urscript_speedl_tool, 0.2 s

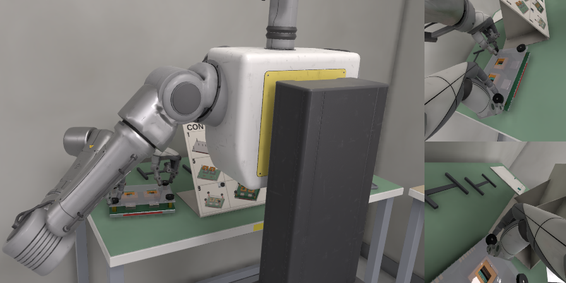R -135 527 1237, 0 100 0, 79 0 61, 14, tips 15 29 134, 16 71 136, 7 48 68, -11 47 60. L -272 527 1088, 0 100 0, -41 0 -91, 14, tips 15 -29 134, 17 -69 136, 7 -48 68, -11 -47 60. Base. Camera 589, 1 30 96, 100 -4 0

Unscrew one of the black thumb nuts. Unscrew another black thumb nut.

speedl(in_tool([0.000, 0.000, 0.000, 0.00, 0.00, 0.00]), a=5) # right
rq_move(207) # right
set_thumb([-0.003, -0.025, 0.000]) # right
set_index([-0.001, 0.028, 0.000]) # right
set_middle([0.000, 0.000, 0.000]) # right
set_ring([0.000, 0.000, 0.009]) # right
speedl(in_tool([0.000, 0.000, 0.000, 0.00, 0.00, 0.00]), a=5) # left
rq_move(208) # left
set_thumb([-0.007, 0.032, 0.001]) # left
set_index([0.000, -0.023, 0.000]) # left
set_middle([0.000, 0.000, 0.000]) # left
set_ring([0.000, 0.005, 0.007]) # left
set_base([0.000, 0.000, 0.00])
